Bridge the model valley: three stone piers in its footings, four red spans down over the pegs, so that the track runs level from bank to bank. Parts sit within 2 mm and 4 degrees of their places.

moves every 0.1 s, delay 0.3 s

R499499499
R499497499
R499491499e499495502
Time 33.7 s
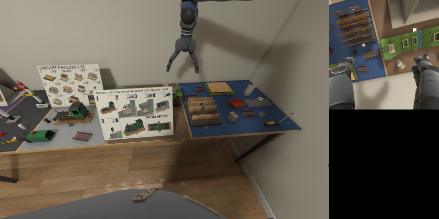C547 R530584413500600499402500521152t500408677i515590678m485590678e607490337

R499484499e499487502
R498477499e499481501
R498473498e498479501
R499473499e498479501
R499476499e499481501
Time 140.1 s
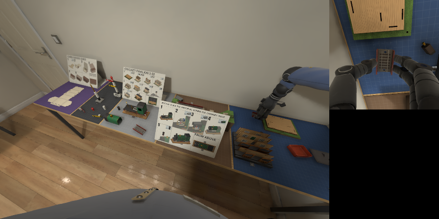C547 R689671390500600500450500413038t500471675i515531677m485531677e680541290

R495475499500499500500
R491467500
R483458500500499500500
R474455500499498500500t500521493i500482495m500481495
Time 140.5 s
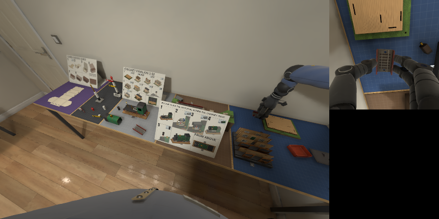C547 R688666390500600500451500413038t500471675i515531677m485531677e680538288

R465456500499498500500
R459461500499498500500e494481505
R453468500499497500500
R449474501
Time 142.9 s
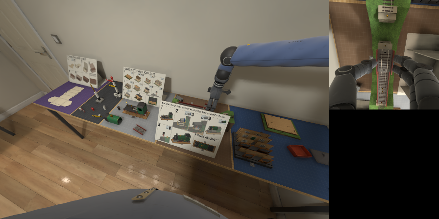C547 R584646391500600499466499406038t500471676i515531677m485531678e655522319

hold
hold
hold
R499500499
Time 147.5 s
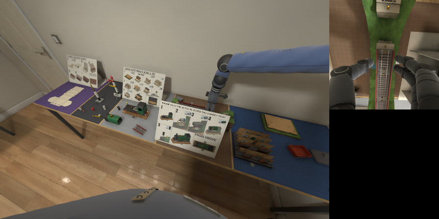C547 R584654391499600498466498406055t500461676i515538678m485539678e654527321

R478459501t500493500i500508501m500507501
R468457501500502500500e479466508
R459460501500502500500e471461512
R455462501500502500500i500501500m500501500e469468514
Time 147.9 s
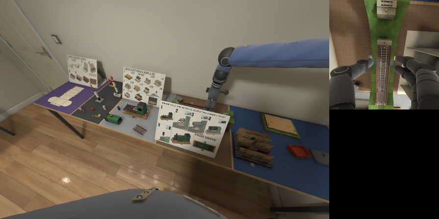C547 R580642391499600498465498406063t500456677i515542678m485542678e652521320

R453467500499502500500e472481515
R452469501499503500500e467474514
R451472501500503500500e462469513
R449473500500502500500e462475514
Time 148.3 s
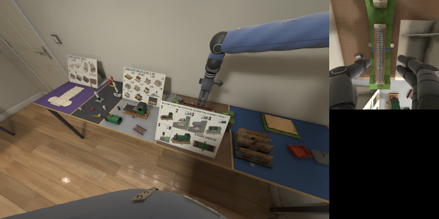C547 R562626392499600499462498407069t500453677i515545678m485545679e641506326

R448476499500502500500e466487515
R447478499500503500500e466492516
R446481499500503501500e463494517
R445484498500503501500e463496517
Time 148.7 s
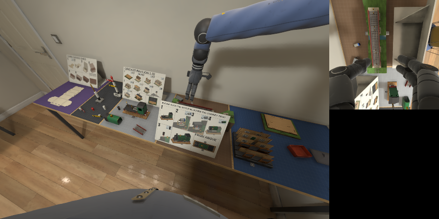C547 R542615392500600499459499409069t500453677i515545678m485545679e625495331

R444488496500503500500e460493515
R443492495500502500500e453484511
R443497493500502500500e453488511
R444502492501503500500e457499513
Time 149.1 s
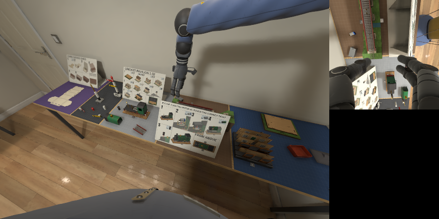C547 R519609392500600499454499411069t500453677i515545678m485545679e608492338

R445509490501503501500e461510516
R447514488500503501500e462514516
R450520486500503500500e463517516
R452524484501503500500e463521516
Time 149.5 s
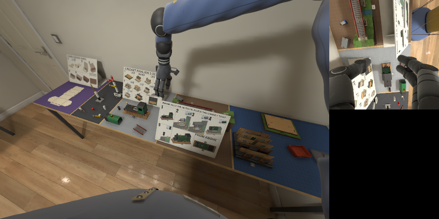C547 R496610389500600499451499413069t500453677i515545678m485545679e589489343

R455528482501503500500e466523515
R459532480e469525514
R464537478500502501500e471527513
R467539477500503501500
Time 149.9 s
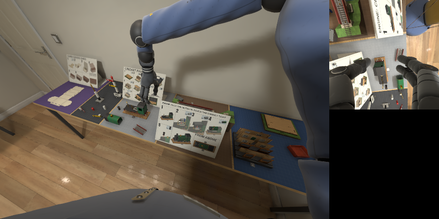C547 R476620383500600499447500415069t500453677i515545678m485545679e572496349

R471542477
R475544478501502500500
R479547480501503500500
R483547482
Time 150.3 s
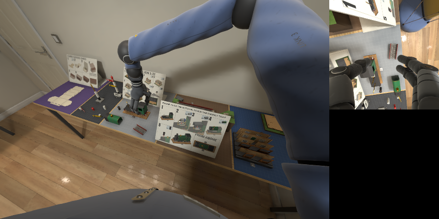C547 R462637374500600499444499417069t500453677i515545678m485545679e560508355

R488544486500502501500e489541509
R492539491e494536507
R495532494501501501500e496529505
R498525496501501500500
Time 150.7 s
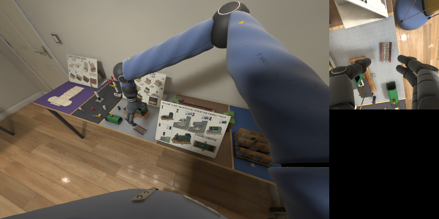C547 R455657367500600499441500419069t500453677i515545678m485545679e552524359

R500517498
R500510499
hold
R500500499
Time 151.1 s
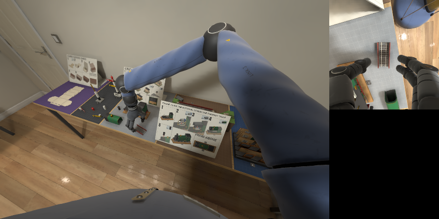C547 R454669365500600500440500420069t500453677i515545678m485545679e549533360

hold
hold
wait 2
R500500499
hold
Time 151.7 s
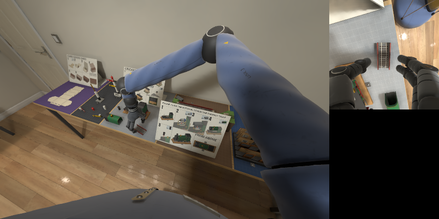C547 R454670365500600500440500420069t500453677i515545678m485545679e549534360

hold
Rt500501500i500499500m500499500
R500502500500499500500t500505500i500495500m500495500
R501506500500497500500
R501512500500496500500t500501500i500499500m500499500
R500516499500496500500t500507499i500494499m500494499
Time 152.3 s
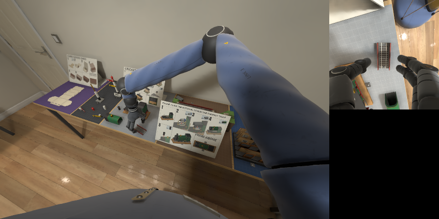C547 R454670365500600500441500420067t500454677i515544678m485544679e549534360

R499518499t500501500i500499500m500499500
R499517500t500506499i500495499m500495499
R500514499t500502500i500497500m500498500
R500509499t500506499i500495499m500495499
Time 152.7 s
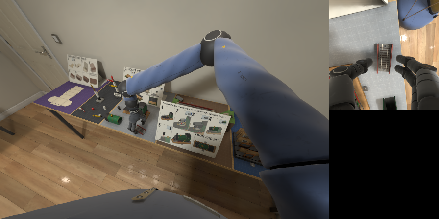C547 R454677366500600499445500417056t500460676i515539678m485539678e548539360

R500503499t500500501i500499500m500499500
R500500499
Rt500503501i500497501m500497501
Rt500505500i500496500m500496500
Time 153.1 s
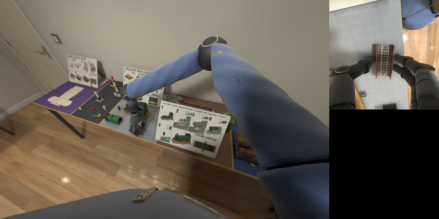C547 R454682366500600500445500417049t500464676i515536677m485536678e548542361

Rt500505500m500495500
Rt500505500i500495500m500495500
Rm500495500
R499494499t500505499i500498500m500497500
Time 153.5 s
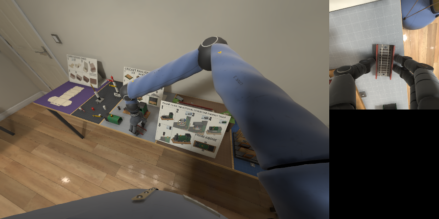C547 R454682366500600500445500417044t500467677i515533678m485533678e548542361

R499488499t500514495i500492497m500491497e500490499
R500480499t500522492i500485495m500485495
R500475499t500519494i500486496
R500477499i500486496m500485496
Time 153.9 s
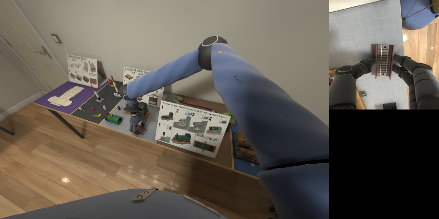C547 R454679366500600500445500417040t500469677i515531678m485531678e548540360

R500484499
R499492499
hold
hold
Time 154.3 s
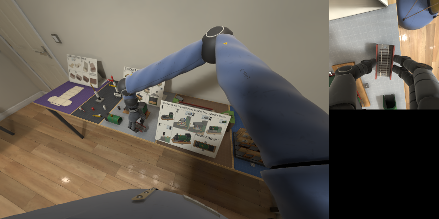C547 R454671366500600500445500417038t500470676i515531677m485530678e549533360

hold
R500493499
R501486499
R504475498
R508466497500499500500
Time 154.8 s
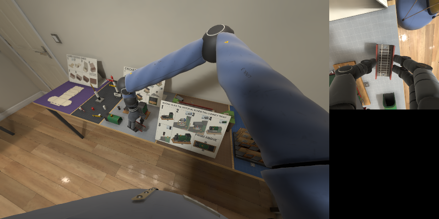C547 R454670366500600500445500417038t500470676i515531677m485530678e550533360

R516458495500498500500e521468495
R524454492
R530453491500498500500
R534456491
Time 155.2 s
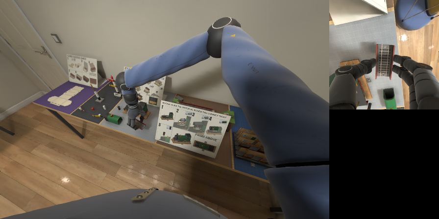C547 R457659365500600500446500416038t500470676i515531677m485530678e555523358

R538458492499498499500
R540460493499498499500e543472487
R541462493499498500500e545472484
R543464495499498499500e546473482
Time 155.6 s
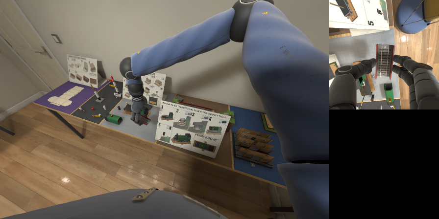C547 R470640362499600501448500415038t500470676i515531677m485530678e571510355

R545465497499498499500e547478481
R546467498499498499500e548479479
R548470500499498499500e548481477
R549473502499497499500e548484475
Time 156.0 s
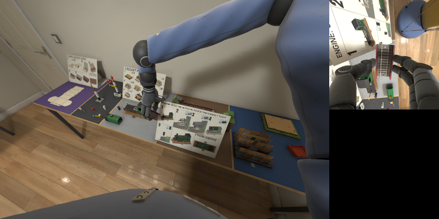C547 R488624360499600501450500413038t500470676i515531677m485530678e591498347

R550476505e547488474
R551479507500498499500e546490473
R552483510500498499500e544494474
R552486512500497499500e543496474
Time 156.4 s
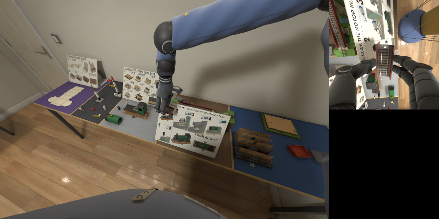C547 R508612360499600500454500411038t500470676i515531677m485530678e611490336

R552491513e540500475
R552495515500498499500e536498474
R552499516500498499500e528489472
R552502516500498499500e525490474
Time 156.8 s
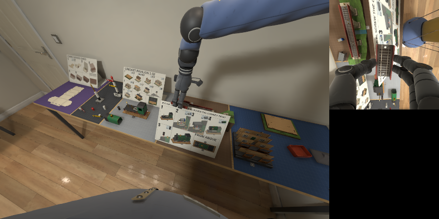C547 R531606365499600500457500410038t500470676i515531677m485530678e629489325

R552505516500498499500e527501478
R551509516500497500500e529511482
R551514515e527514484
R550517513501498499500
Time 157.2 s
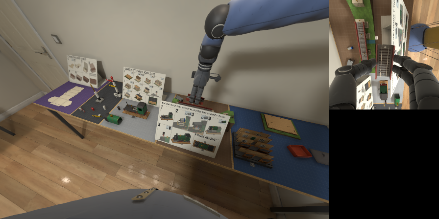C547 R553607372499600500459499409038t500470676i515531677m485530678e641486314

R549520512501498499500e527524488
R547523511501498499500e526528490
R546528509e523526491
R544530508501498499500
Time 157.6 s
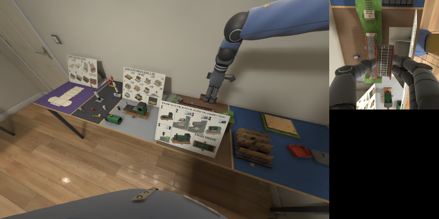C547 R575613378498600499463499407038t500470676i515531677m485530678e652493307

R538533506
R533536505501499499500
R523535503500499499500
R516532502501499499500e505518503
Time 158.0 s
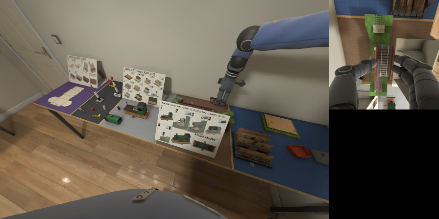C547 R595626382498600499465499406038t500470676i515531677m485530678e661503303

R507527501501499499500
R503523499
R499515499
R499508499e505516501
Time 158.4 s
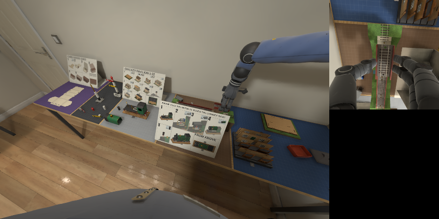C547 R604641384499600499467499406038t500470676i515531677m485530678e663511304

R498503499
R499502499
hold
hold
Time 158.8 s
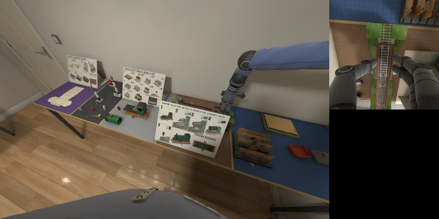C547 R605648384499600499467499406038t500470676i515531677m485530678e665516305

hold
hold
hold
R498498499
hold
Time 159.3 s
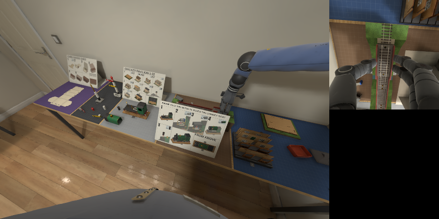C547 R605648384499600500467499406038t500470676i515531677m485530678e665516305

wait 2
R499499499
R499501498499500501500
R499502498498500501500
R498503499
R498504499
R498504499
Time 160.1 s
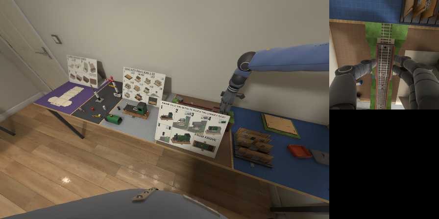C547 R605649383498600498467498406038t500470676i515531677m485530678e665516306

R498504499
R498503500
R498503500
R498504500
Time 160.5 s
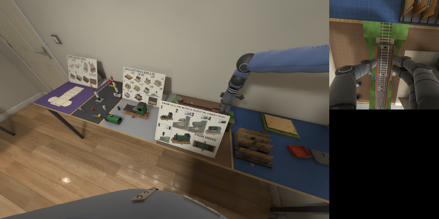C547 R604651383498600498467497406038t500470676i515531677m485530678e664518307

R499504499
R499504499
R499504499
R498502499
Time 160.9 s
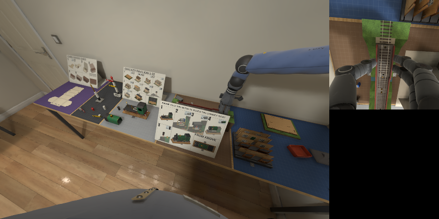C547 R604653383498600498467497406038t500470676i515531677m485530678e664519307

R498500499
hold
hold
R499498499
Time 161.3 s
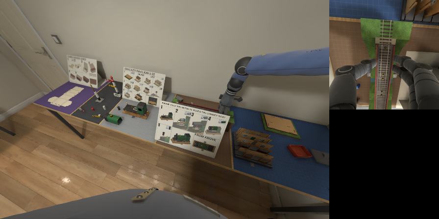C547 R604655383499600498467498406038t500470676i515530677m485530678e664520308

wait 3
Rt500511497i500492498m500491498
Rt500502500i500499500m500498500
Rt500499500i500501500m500501500
Rt500498500i500502500m500502500
Rt500497500i500503500m500504500
Rt500493500i500506500m500506500
Rt500493500
Rt500495500
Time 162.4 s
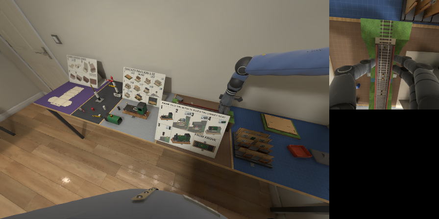C547 R604654383498600498467498406044t500467677i515533678m485533678e664520307

hold
Rm500501500
hold
R498494500
R498487500
R498476499
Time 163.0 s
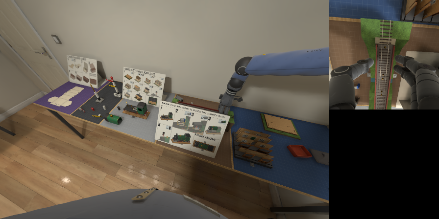C547 R604655383498600498467497406055t500460677i515538678m485538678e664520307

R499467499
R499459499e500479491
R499457499
R499458499499500500500
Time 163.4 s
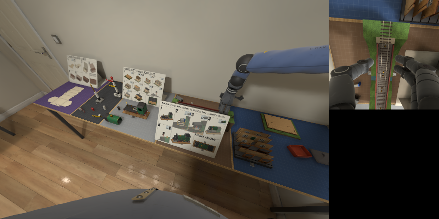C547 R604648383498600498467498406055t500460677i515538678m485538678e665516305

R499464499
R499471499
R498478500
R499485499
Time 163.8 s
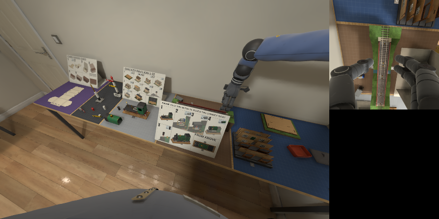C547 R604631383498600498467498406055t500460677i515538678m485538678e665507301

R499490499
hold
hold
hold
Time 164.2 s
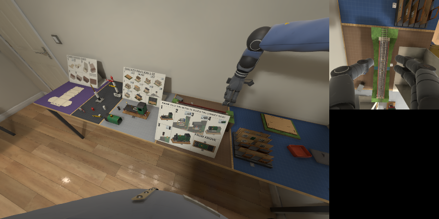C547 R604623383498600498467497406055t500460677i515538678m485538678e664504300

hold
hold
hold
hold
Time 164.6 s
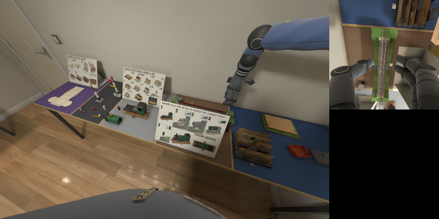C547 R604623383498600498467497406055t500460677i515538678m485538678e664504300

hold
hold
hold
hold
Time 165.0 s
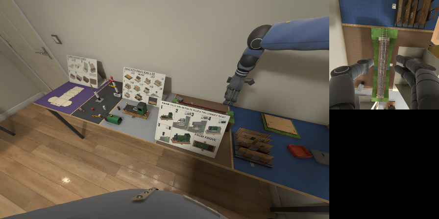C547 R604623383498600497467497406055t500460677i515538678m485538678e664504300

hold
